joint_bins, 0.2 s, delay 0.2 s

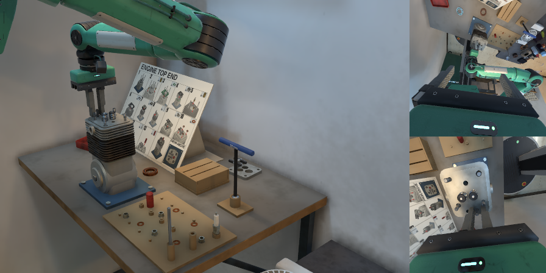R joints 60 28 -93 119 59 -88 16, 393 -51 221, 0 0 -100, -97 24 0, 16. L joints 112 -3 -119 50 -27 103 -135, 603 -60 558, -55 -7 -83, -1 -100 9, 110. Torso joints 821. Base. Camera -347 -987 610, 74 56 -38, 60 -80 -1

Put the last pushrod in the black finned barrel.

135 131 130 136 135 124 131 37 128 128 128 128 128 128 128 255 129 128 128 128
